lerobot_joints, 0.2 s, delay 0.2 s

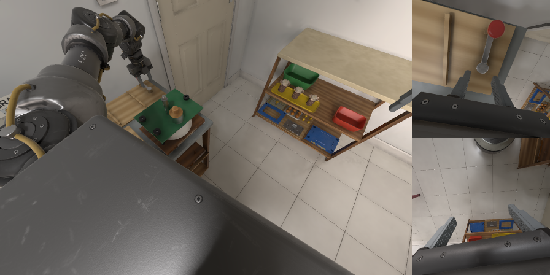R joints 131 25 -129 84 -75 38 141, 577 -290 356, 0 0 -100, 0 100 0, 110. L joints 91 51 -130 36 -65 32 -17, 515 685 77, 0 -1 -100, 99 -16 0, 44. Torso joints 734. Base. Head 32 59. Camera 108 36 634, 43 27 -86, 53 -85 0
{"right_j1.pos": 130.6, "right_j2.pos": 24.8, "right_j3.pos": -129.3, "right_j4.pos": 83.9, "right_j5.pos": -74.9, "right_j6.pos": 38.0, "right_j7.pos": 141.4, "right_grip.pos": 100, "left_j1.pos": 90.7, "left_j2.pos": 51.4, "left_j3.pos": -129.8, "left_j4.pos": 36.3, "left_j5.pos": -64.8, "left_j6.pos": 31.7, "left_j7.pos": -17.5, "left_grip.pos": 40, "t1.pos": 733.8, "forward.pos": 0.0, "left.pos": 0.0, "turn_left.pos": 0.0, "pan.pos": 32.1, "tilt.pos": 59.2}

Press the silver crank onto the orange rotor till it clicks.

{"right_j1.pos": 130.6, "right_j2.pos": 24.8, "right_j3.pos": -129.3, "right_j4.pos": 83.8, "right_j5.pos": -74.9, "right_j6.pos": 38.0, "right_j7.pos": 141.3, "right_grip.pos": 100, "left_j1.pos": 87.0, "left_j2.pos": 49.8, "left_j3.pos": -130.1, "left_j4.pos": 32.9, "left_j5.pos": -61.9, "left_j6.pos": 33.3, "left_j7.pos": -16.7, "left_grip.pos": 40, "t1.pos": 733.9, "forward.pos": -0.1, "left.pos": 0.0, "turn_left.pos": 0.0, "pan.pos": 32.0, "tilt.pos": 59.2}
